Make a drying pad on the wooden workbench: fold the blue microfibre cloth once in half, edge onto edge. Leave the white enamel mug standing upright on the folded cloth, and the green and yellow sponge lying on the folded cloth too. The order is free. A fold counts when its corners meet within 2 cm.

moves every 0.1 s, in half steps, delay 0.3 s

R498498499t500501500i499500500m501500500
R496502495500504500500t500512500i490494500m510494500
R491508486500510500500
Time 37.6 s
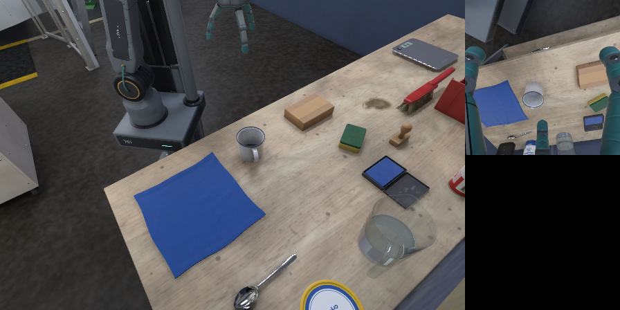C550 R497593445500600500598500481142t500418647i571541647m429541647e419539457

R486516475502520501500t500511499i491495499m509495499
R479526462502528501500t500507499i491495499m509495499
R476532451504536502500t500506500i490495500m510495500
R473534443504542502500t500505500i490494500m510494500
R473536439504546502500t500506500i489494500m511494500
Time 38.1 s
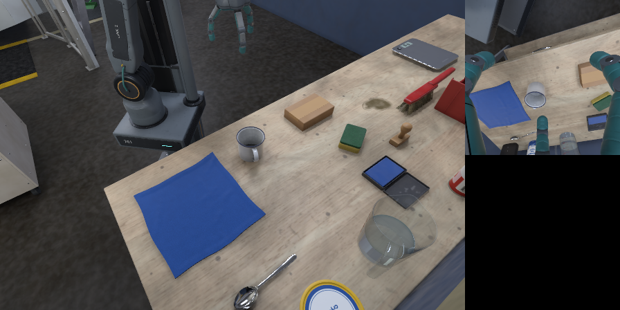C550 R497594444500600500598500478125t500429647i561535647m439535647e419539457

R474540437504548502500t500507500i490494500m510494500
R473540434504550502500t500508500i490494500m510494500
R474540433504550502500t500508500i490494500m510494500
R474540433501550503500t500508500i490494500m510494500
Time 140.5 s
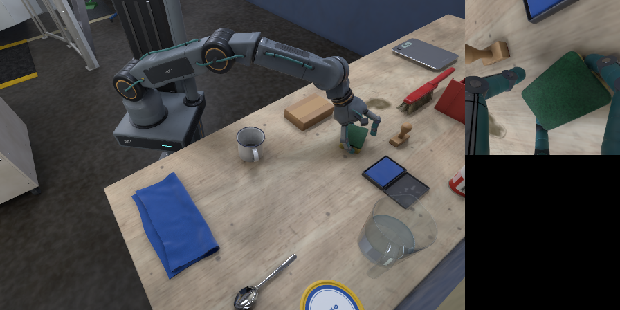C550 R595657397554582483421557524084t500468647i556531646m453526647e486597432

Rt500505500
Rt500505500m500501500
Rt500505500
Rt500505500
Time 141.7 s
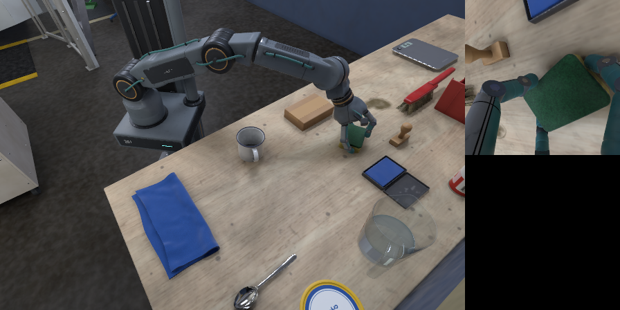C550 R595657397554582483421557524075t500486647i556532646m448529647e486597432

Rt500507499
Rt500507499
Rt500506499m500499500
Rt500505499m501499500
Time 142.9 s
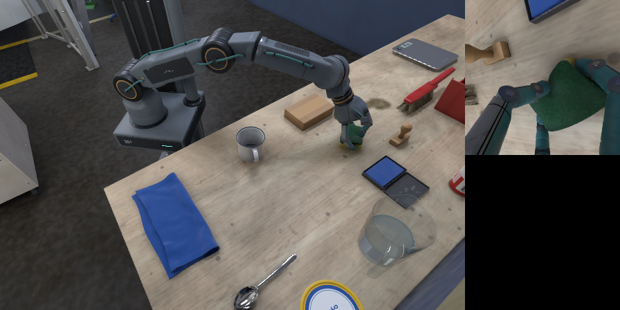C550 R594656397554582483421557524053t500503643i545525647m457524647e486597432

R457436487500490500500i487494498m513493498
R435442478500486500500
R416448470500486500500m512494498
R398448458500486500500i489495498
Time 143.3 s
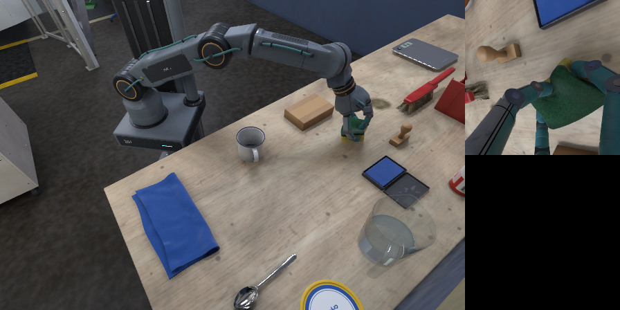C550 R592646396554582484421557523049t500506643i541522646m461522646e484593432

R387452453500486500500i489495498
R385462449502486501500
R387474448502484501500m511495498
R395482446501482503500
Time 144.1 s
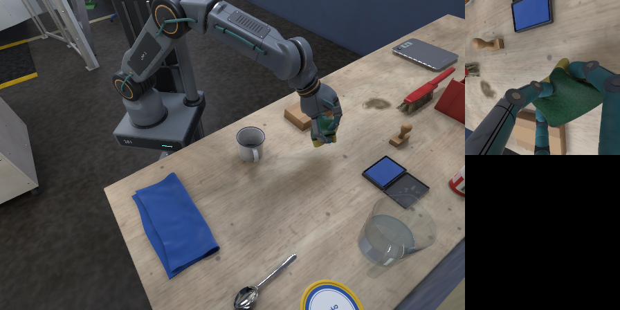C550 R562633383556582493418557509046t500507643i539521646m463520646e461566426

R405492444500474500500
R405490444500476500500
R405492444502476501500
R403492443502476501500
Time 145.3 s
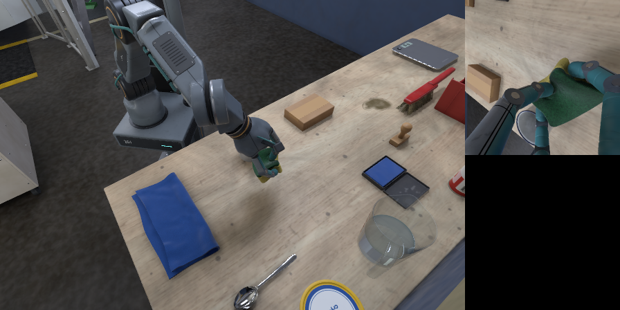C550 R517631356554582516421557476046t500507643i539521646m463520646e438561409

R405512444500476500500
R403514443500476500500
R403514443500478500500
R405514444500478500500
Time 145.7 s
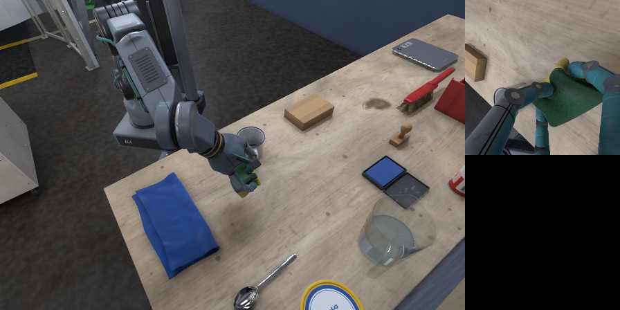C550 R502632347552582523425557466046t500507643i539521646m463520646e433564402

R409516446500478500500
R411518449500476500500
R414524453500476500500
R417532457500478500500
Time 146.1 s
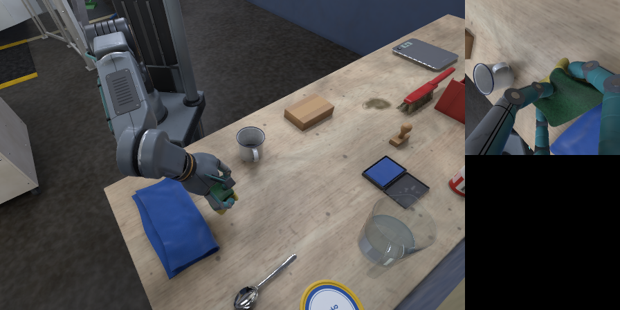C550 R487635338549582530430557457046t500507643i539521646m463520646e428569393

R422540459500480500500
R429548463500482500500
R437552465499484502500
R451546472499488502500
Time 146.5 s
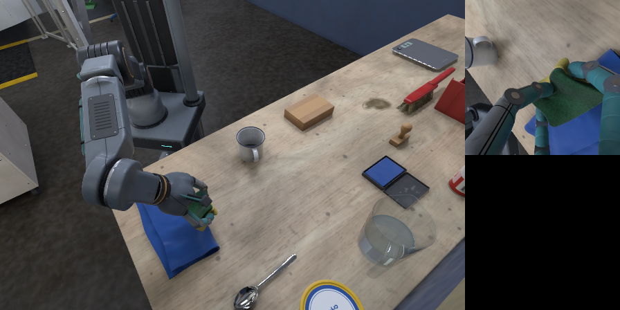C550 R473639330545582535436557448046t500507643i539521646m463520646e423577384

R464534479499490502500
R479518489
hold
R496500500500500500500
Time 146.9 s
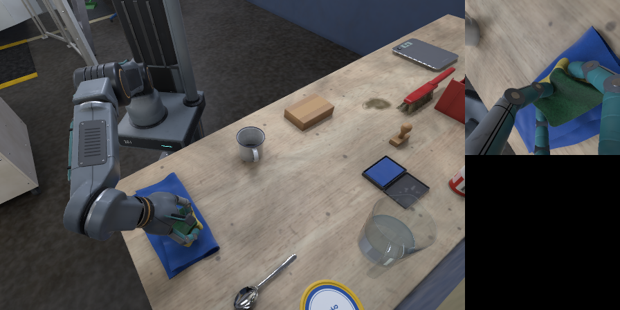C550 R464646325541582539440557443046t500507643i539521646m463520646e420586377

R497498501
hold
hold
R499500502
R497504501
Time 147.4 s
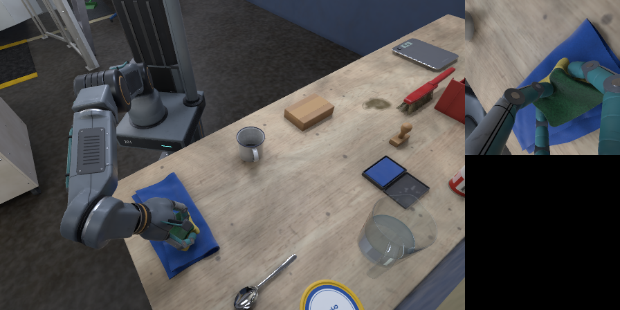C550 R462649324540582540442557442046t500507643i539521646m463520646e419589375

R496512503
R495518502
R496522500
R496524498
R496522498
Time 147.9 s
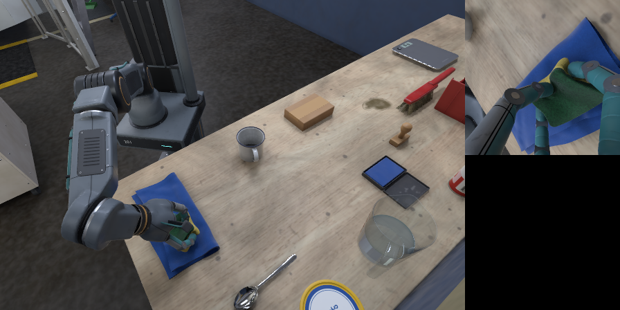C550 R462650323540582540442557442046t500507643i539521646m463520646e419589375

R496518500
R497510501
hold
hold
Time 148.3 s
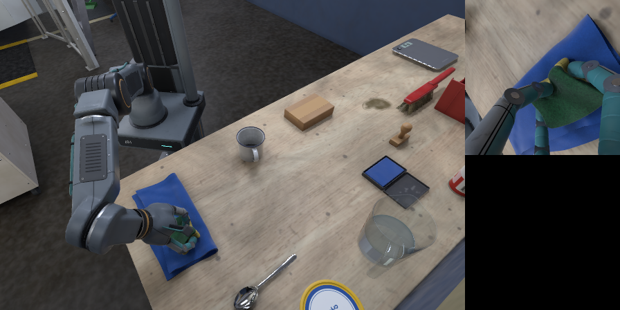C550 R461654323540582540442557442045t500507643i539520646m463520646e419591374

hold
Ri489497499
Rt500493503i494499500m505499500
Rt500459511i509508503m489508503
Rt500430506i523516501m475517501
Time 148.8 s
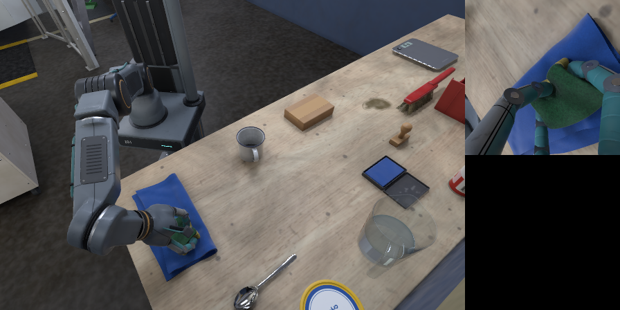C550 R461655323540582540441557442045t500506643i540520646m463519646e419591374

Rt500433499i524517499m474517499
Rt500457494i520514497m478515496
Rt500479494i509506498m490506498
Ri502502499m498501499
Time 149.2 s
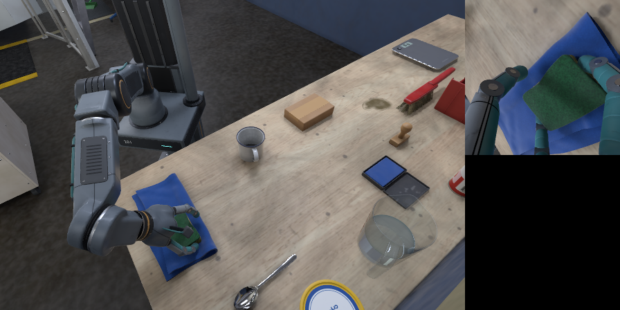C550 R461655323540583540441556442096t500455654i555530649m447530649e419591374

Rt500496499i499499500
hold
hold
Ri499500500
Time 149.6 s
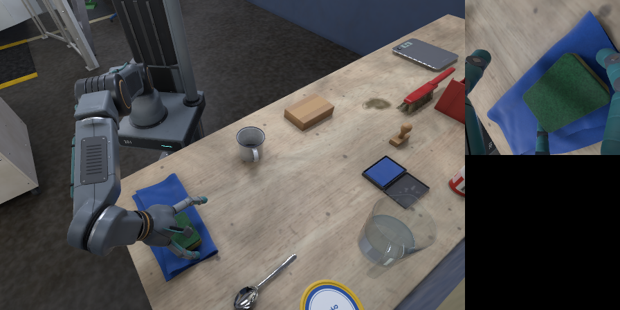C550 R461655323540582540442557442138t500424647i567539646m433539646e419591374

hold
hold
hold
R498498504
R499498506
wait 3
R497490501
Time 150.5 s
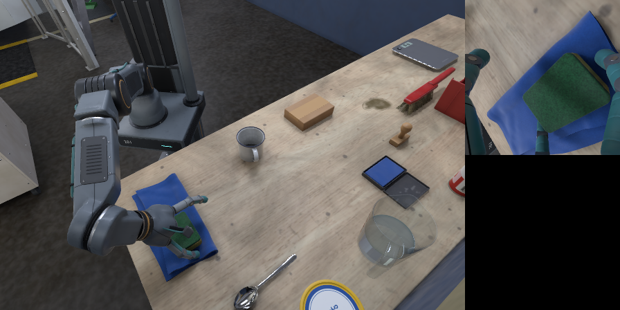C550 R461655323540583540442556442137t500423647i566538646m434538646e419591374

R497480501
R495466502
R494456503
R493446505
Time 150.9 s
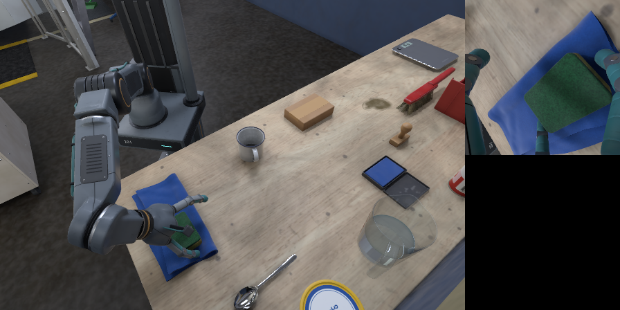C550 R461655323540583540442556442137t500423647i566538646m434538646e419590375

R495442506
R493442505
R494448503
R494464503
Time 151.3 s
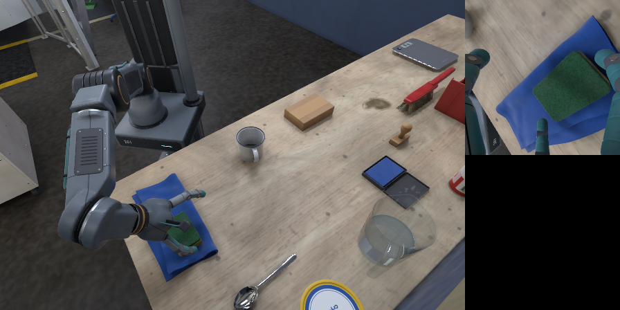C550 R460648324540582540442557442137t500423647i566538646m434538646e418589375

hold
hold
hold
hold
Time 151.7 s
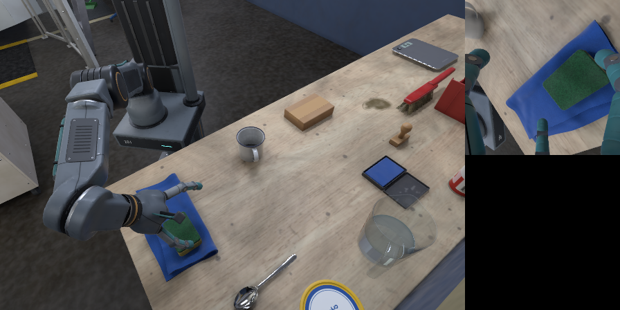C550 R460641324540583539442556442137t500423647i566538646m434538646e418587376

R487498511497502501500t500506500i494497500m506497500
R476496521495502506500t500512500i489494500m511494500
R458498537490506511500i489494500m511494500
R446500547488508514500t500508500i490494500m511494500
R430502556485510517500t500505500i489494500m511494500
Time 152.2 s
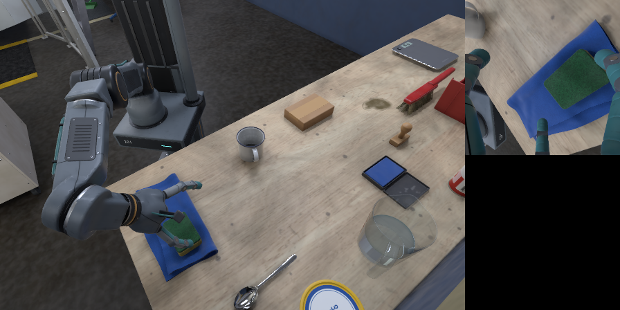C550 R459641324540583540441556442134t500424647i565538646m435537646e418586377

R421502561483510520500t500504500i489494500m511494500
R417504560480510521500t500505499i490494500m511494500
R418506559481512524500t500507499i490493500m511494500
R420514555482512522500t500509500i490494500m510494500
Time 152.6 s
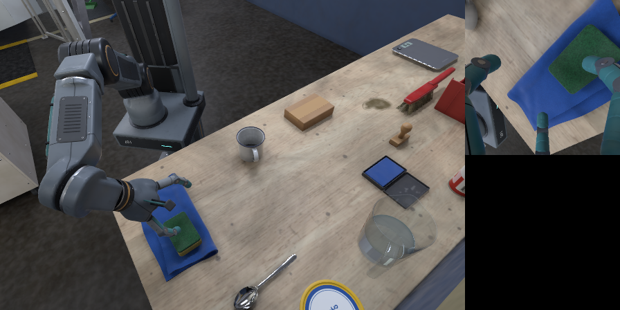C550 R452641330536587533436549441105t500437647i551530647m449530646e414573386

R419522552484512521500t500510500i490494500m510494500
R421536549484510521500t500510500i490494500m510494500
R424544546486510522500t500511500i490494500m510494500
R430550543487510520500t500512500i490494500m510494500
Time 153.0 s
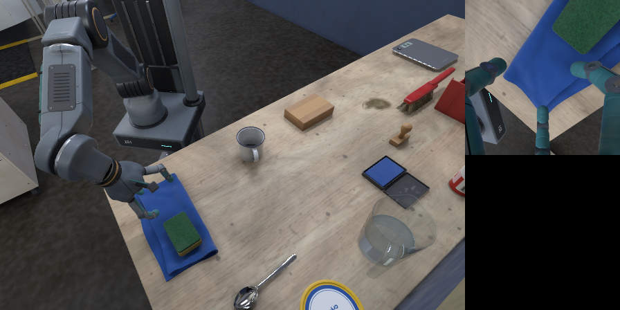C550 R438643339527594521427535441081t500445646i539523647m462523646e410559399

R438550537488510519500t500512500i490494500m510494500
R449542530490508515500t500512500i490494500m510494500
R459534522492506512500t500512500i489494500m510494500
R474520511t500512500i489494500m510494500
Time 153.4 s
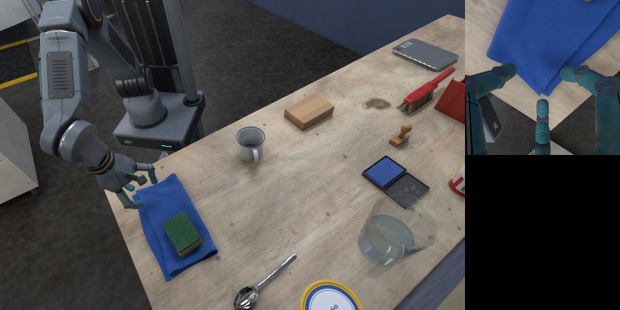C550 R426649346518598512420522444054t500458647i528516647m473516647e406552408

R486510506t500512500i493496500m505497500
Rt500512500i495497500m505497500
Rt500512500i497498500m504498500
Rt500502499i494497498m506497498
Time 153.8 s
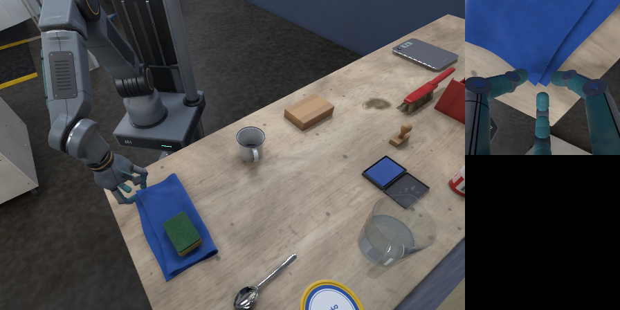C550 R418656350511599507417513446026t500473647i516509647m484509647e405550411

Rt500504500i498499500m502499500
Rt500503499i496498498m504497498
Rt500508498i492496496m508495496
Rt500501499i499500499m501499499
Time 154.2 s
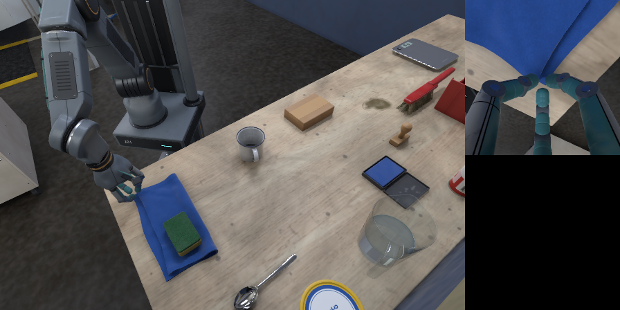C550 R418656350511599507417513446009t500486646i511506647m490506647e405550411

Rt500499501i503502501m497502501
hold
hold
Rt500496499m499501501
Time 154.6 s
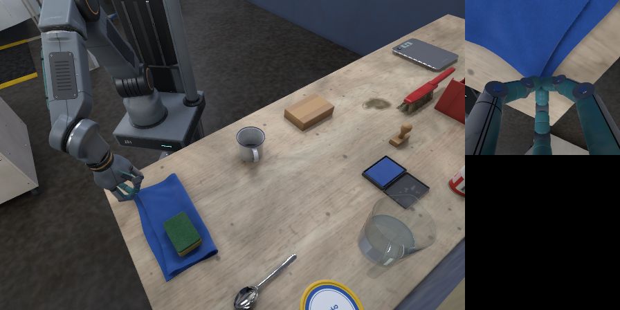C550 R418656350511599507417513446001t500490645i506503645m493503645e405550411

hold
R498498499t500496499
Rt500494500
Rt500493501
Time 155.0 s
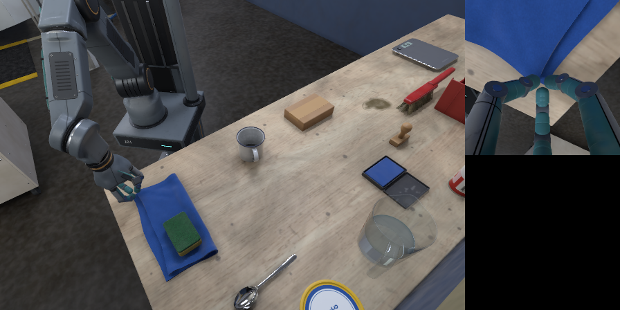C550 R418656350511599507417513446007t500487646i510506646m490506646e405550411

Rt500493501
Rt500495501
hold
hold
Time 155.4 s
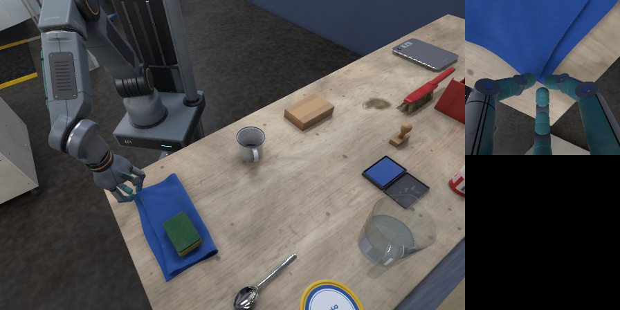C550 R418656350511599507417513446012t500480646i510506646m490506647e405550411

R497506501500484500500
R495514502500472500500
R493522501500472500500
R494522499
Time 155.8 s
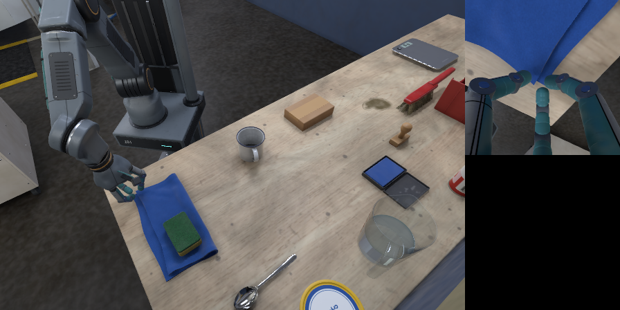C550 R418656350511599507417513446016t500476647i510506646m490506647e405550411

R496520500
R497516501
R499512502
R499508502
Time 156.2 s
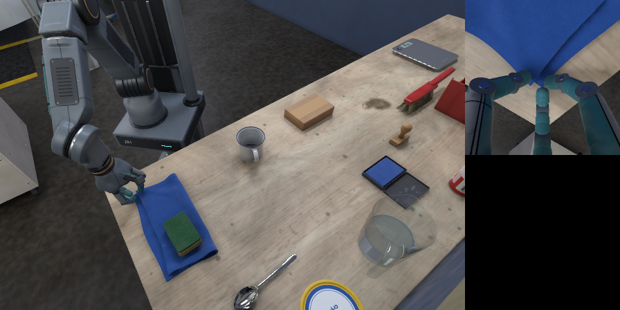C550 R417659350510599508424513436016t500475647i510506646m490506647e405552409

hold
hold
hold
hold
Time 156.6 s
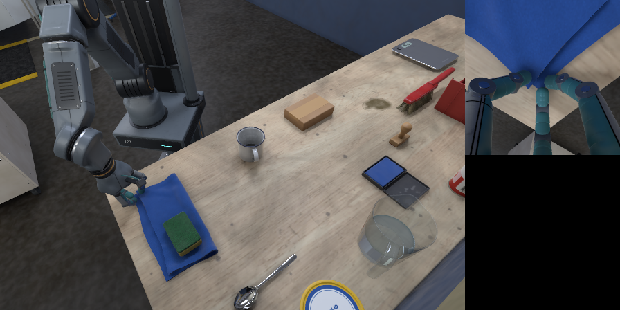C550 R417662350510599508425513435016t500475647i510506646m490506647e405552408

R499500502
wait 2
Rt500503502
hold
Rt500504501
Rt500504501
Rt500504501
Rt500505500
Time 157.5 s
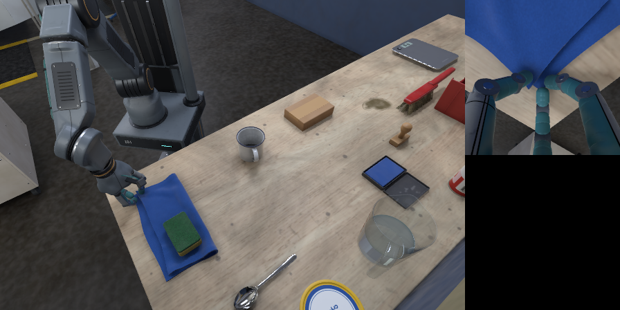C550 R417662350510599508425513435014t500477648i510506646m490506647e405552408

R497502501t500507499
Rt500508498
Rt500508498
Rt500508498
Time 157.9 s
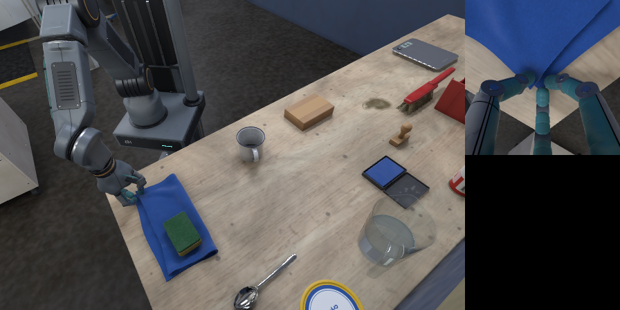C550 R417661350510599508425513435012t500481649i510506646m490506647e405552408

hold
hold
hold
Rt500503499i497497501m504497500
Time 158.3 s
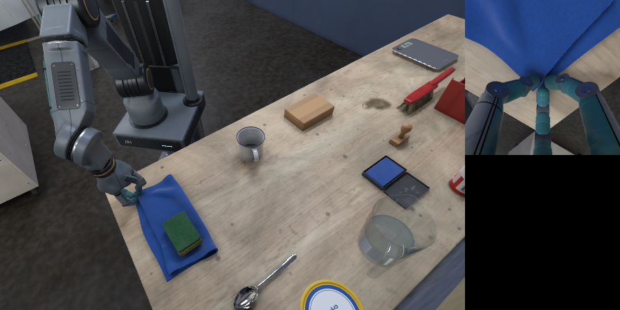C550 R417661350510599508425513435008t500487648i510506646m490507647e405552408

hold
Ri496497500m504496500
Ri495496499m505496499
Ri494496499m505496499
R498500499i494496499m506496499
R497496501t500508497i493495496m507496496
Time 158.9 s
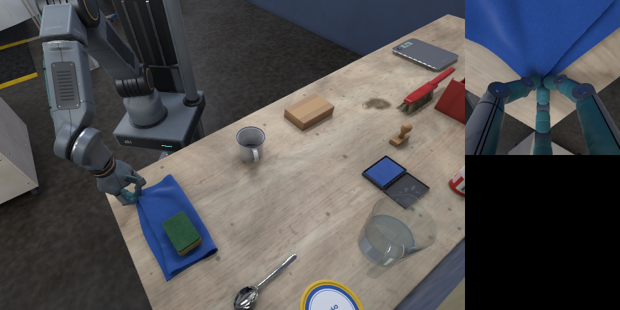C550 R417661350510599508425513435004t500488648i508505648m493505648e405552408

R499492502t500514493i485491490m515491490
R499488502t500519490i479488484m521488484
R499482502t500519490i478487484m520488485
R497480501
R498480499
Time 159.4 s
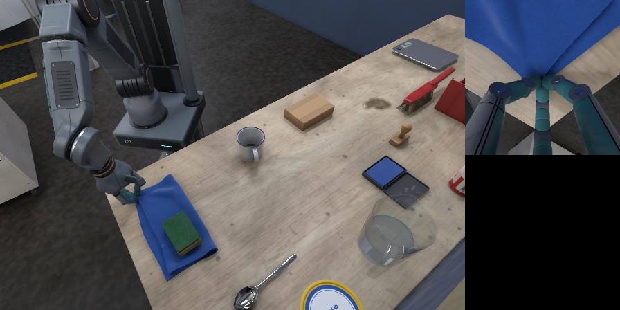C550 R417661350510599508425513435000t500490648i507504648m496503647e405552408

R498484499
hold
hold
hold
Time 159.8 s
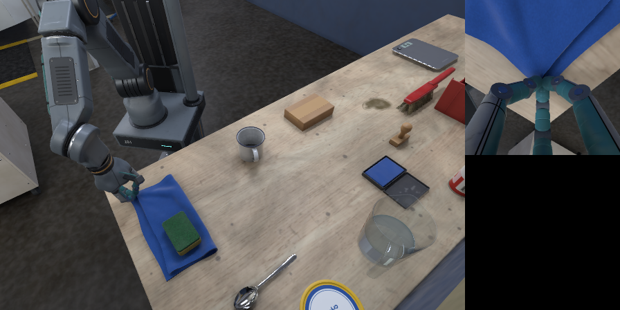C550 R417659350510599508425513435000t500492647i505504647m496502647e405551410

hold
R496494500500504500500t500513492i484490487m515491488
R490490497500510500500t500495498i502500496m497502497
R483486493500520500500t500478499i522512499m478512500
R478484491500528500500t500474500i524513500m473515501
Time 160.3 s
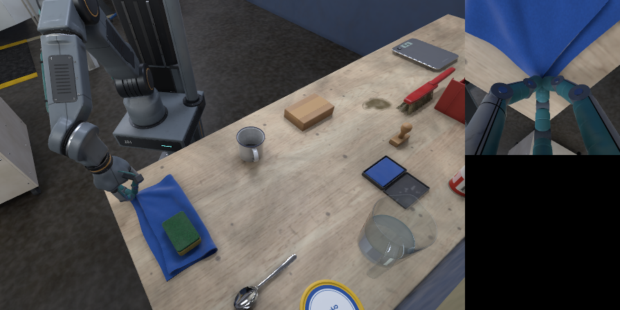C550 R417657350510599508425513435000t500492647i505504647m496502647e405551410

R473482491500536500500t500474500i528516501m470517502
R471478491500540500500t500484500i517510500m482510500
R471478491500540500500i509505500m491505500
R475478492500538500500t500497500
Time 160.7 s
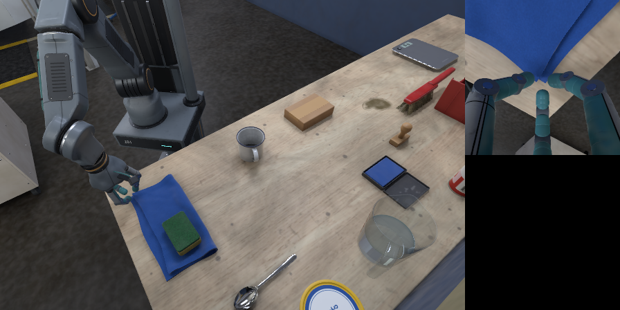C550 R415656349510599507419513442030t500474647i519511646m482510646e404551410

R479480493499530502500
R485484494499524502500
R490490497
R494494499500508500500
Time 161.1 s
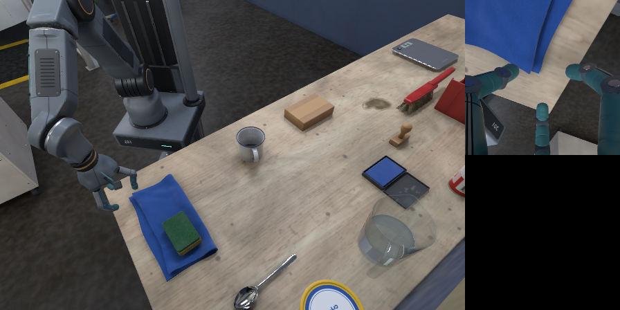C550 R410652347512599505409513461066t500458647i535521646m465520647e401550412

hold
hold
hold
R507484504t500494500i505503500m495503500
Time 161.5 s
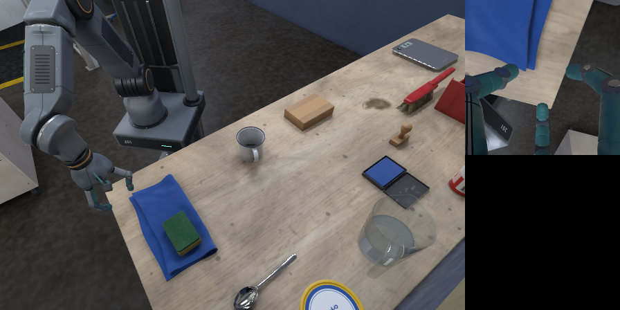C550 R409651346512599504405512471066t500458646i536521647m464520647e401549413

R517468507499502502500t500482500i516509500m484509500
R532442512498506504500t500471500i525515500m475515500
R544426519497508505500t500466500i528516501m472516501
R561426525499510506500i520512500m479512500
